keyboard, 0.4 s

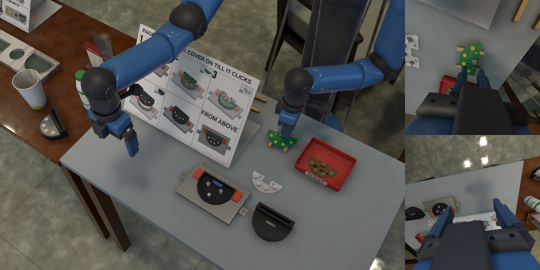R -246 955 635, 0 100 0, -82 0 57, 94. L 227 1135 786, 0 100 0, 44 0 90, 26. Camera 1995, -2 83 56, 100 3 0

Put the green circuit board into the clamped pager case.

L> a8 f16 w7 q1
